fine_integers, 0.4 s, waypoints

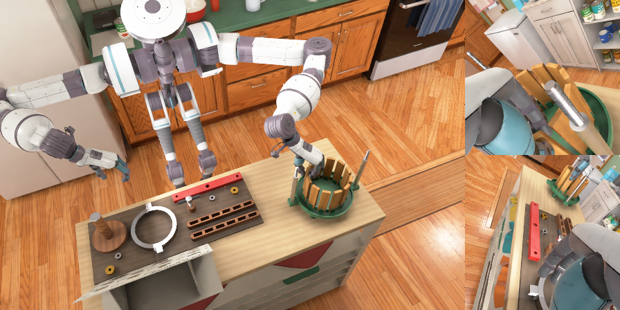R 490 -337 204, 0 0 -100, 35 94 0, 60, tips 21 18 153, 30 98 155, 6 98 154. L 750 366 166, 1 3 -100, -58 -81 -3, 8, tips 21 -43 153, 30 -71 155, 6 -72 155. Base. Camera 1389 -124 1252, -60 18 -78, 36 93 -6
48987,-33667,20388,-5656,-30890,-9,5992,2135,1793,15307,2973,9809,15466,593,9841,15424,74964,36608,16604,-29584,9476,17,756,2129,-4336,15333,2952,-7109,15500,555,-7155,15478,0,0,0

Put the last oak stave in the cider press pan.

49028,-33632,20398,-5539,-30937,17,5993,2150,1779,15306,2969,9774,15470,591,9862,15429,74939,36586,16417,-29593,9467,56,1109,2112,-4111,15305,2946,-7192,15478,554,-7411,15492,-70,71,5
